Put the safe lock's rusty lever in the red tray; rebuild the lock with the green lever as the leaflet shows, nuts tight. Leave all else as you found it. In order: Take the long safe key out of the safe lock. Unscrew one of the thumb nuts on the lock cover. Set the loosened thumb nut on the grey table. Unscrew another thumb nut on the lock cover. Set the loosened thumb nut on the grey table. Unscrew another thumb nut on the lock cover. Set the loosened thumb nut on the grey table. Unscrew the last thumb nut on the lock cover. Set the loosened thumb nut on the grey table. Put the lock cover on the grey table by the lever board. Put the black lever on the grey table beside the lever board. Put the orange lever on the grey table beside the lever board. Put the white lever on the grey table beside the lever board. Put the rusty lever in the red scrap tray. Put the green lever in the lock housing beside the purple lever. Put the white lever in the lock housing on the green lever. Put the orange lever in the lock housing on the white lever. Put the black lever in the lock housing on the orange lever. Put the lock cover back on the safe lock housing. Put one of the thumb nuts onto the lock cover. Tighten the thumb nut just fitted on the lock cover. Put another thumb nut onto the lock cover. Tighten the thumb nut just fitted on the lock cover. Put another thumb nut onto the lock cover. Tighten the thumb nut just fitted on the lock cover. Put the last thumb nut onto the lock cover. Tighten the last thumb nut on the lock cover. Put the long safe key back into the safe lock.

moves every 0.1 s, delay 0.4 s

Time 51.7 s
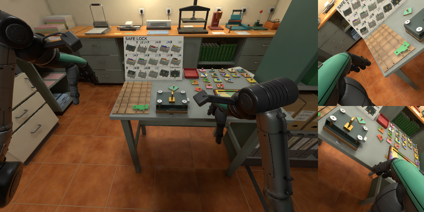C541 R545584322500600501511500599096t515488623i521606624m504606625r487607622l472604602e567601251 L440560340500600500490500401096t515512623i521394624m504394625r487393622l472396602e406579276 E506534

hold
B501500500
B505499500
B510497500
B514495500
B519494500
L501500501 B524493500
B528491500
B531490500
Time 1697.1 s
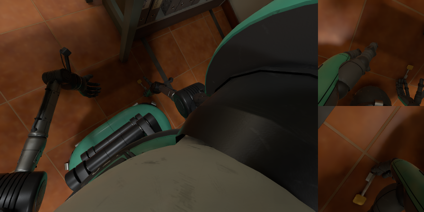C570 R554723301462572558536569437096t515488623i521605624m504607625r488607621l471604602e561592261 L490674285591542505542409503000t565404579i523420605m505416611r487421606l468431591e454591207 E460562

B505500500
B506500500
B506501500
B505501500
B505500500
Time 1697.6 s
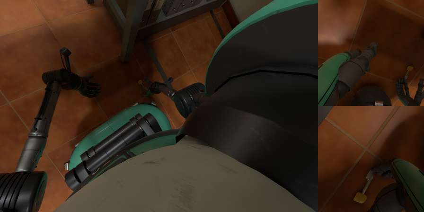C570 R555723301462572558536569437096t515488623i521606624m504607625r488607621l471604602e561592261 L490674285591542505542409503000t565404579i523420605m505416611r487421606l468431591e454591207 E460562

B505500500
B506501500
B506501500
B505500500
B505500500
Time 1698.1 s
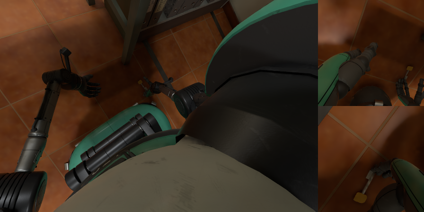C570 R554723301462572558536569437096t515488623i521606624m504607625r488607621l471604602e561592261 L490674285591542505542409503000t565404579i523420605m505416611r487421606l468431591e454591207 E460562

B505500500
Ri499500500m500499500 B505501500
B504501500
B504500500
B503500500
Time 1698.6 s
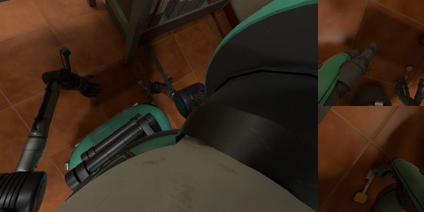C571 R554724301462572558536569437096t515488623i521606624m504607625r488607621l471604602e560592261 L490674285590542505542409503000t565404579i523420605m505416611r487421606l468431591e454591207 E460562

B503500500
B503500500
hold
Rm501500500 B502501500
Rm501501500
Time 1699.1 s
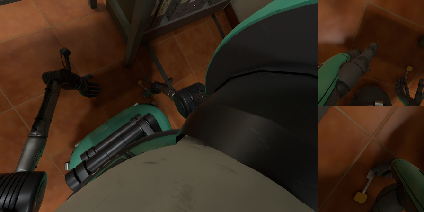C570 R555724301462572558536569437096t515488623i521606624m504606625r488607621l471604602e561592261 L490674284591542505542409503000t565404579i523420605m505416611r487421606l468431591e454591207 E460562

hold
hold
B503500500
B508500500
B511501500
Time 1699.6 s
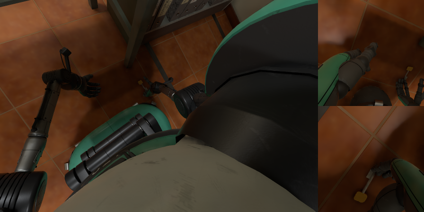C570 R555723301462572558536569437096t515488623i521606624m504606625r488607621l471604602e561592261 L490674284591542505542409503000t565404579i523420605m505416611r487421606l468431591e454591207 E460562

B510501500
hold
hold
hold
Ri500501500
